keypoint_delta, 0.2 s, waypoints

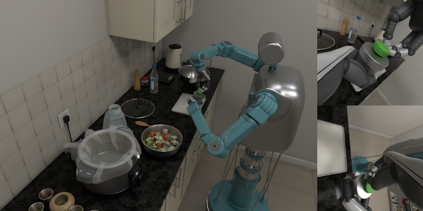R 290 810 1429, -27 92 -29, 91 34 25, 0, tips 19 45 119, 18 54 122, 5 59 123. L 297 890 1420, 69 39 61, 67 -4 -74, 21, tips 14 -33 121, 21 -71 123, 6 -66 124. Base. Camera 1947, 2 55 84, 100 -3 0

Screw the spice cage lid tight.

R500501498500502504502497487t499507497i502492497m499496498 L500498504492502508512502487t508468486i499511499m499510497 B500500500
